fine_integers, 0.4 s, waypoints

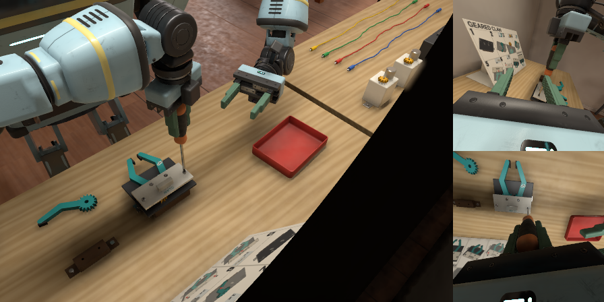R 375 123 205, 0 1 -100, -41 91 1, 29. L 396 261 197, 42 -91 0, -91 -42 -1, 60. Base. Camera 838 -115 688, -53 42 -74, 60 80 2
37515,12271,20499,-6567,30682,94,2882,39567,26110,19733,15224,-9795,15241,6028,0,0,0

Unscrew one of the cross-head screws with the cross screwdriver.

37521,12116,20402,-17056,26377,27,0,39563,26101,19721,15274,-9723,15297,6029,-94,-15,0
